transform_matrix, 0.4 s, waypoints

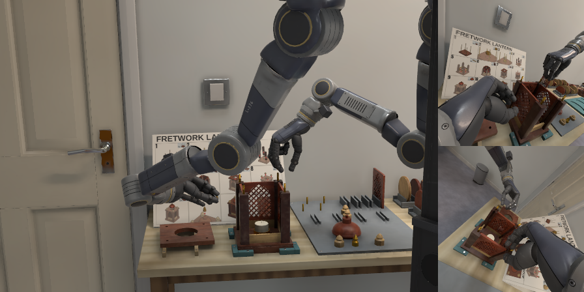R 458 -50 202, 1 1 -100, 49 87 1, 15, tips 15 32 125, 24 62 126, 7 62 126, -10 40 66, -21 39 59. L 501 166 146, -36 -80 -49, -83 51 -22, 11, tips 15 -34 124, 21 -60 126, 4 -60 125, -12 -60 122, -28 -62 109. Base. Camera -661 887 581, 82 -53 -21, -54 -84 -3
right matrix: -0.871 0.490 0.014 0.458 0.491 0.871 0.008 -0.050 -0.008 0.013 -1.000 0.202; gripper: 0.015; thumb: 0.015 0.032 0.125; index: 0.024 0.062 0.126; middle: 0.007 0.062 0.126; ring: -0.010 0.040 0.066; little: -0.021 0.039 0.059
left matrix: -0.423 -0.832 -0.359 0.501 -0.329 0.510 -0.795 0.166 0.844 -0.219 -0.489 0.146; gripper: 0.011; thumb: 0.015 -0.034 0.124; index: 0.021 -0.060 0.126; middle: 0.004 -0.060 0.125; ring: -0.012 -0.060 0.122; little: -0.028 -0.062 0.109
base: 0.000 0.000 0.000

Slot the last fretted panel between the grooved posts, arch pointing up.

right matrix: -0.872 0.490 0.005 0.446 0.490 0.872 -0.002 -0.201 -0.005 0.001 -1.000 0.186; gripper: 0.014; thumb: 0.014 0.032 0.125; middle: 0.007 0.062 0.125; ring: -0.010 0.041 0.066
left matrix: -0.423 -0.832 -0.359 0.501 -0.329 0.510 -0.795 0.166 0.844 -0.218 -0.490 0.146; gripper: 0.010; middle: 0.004 -0.059 0.126
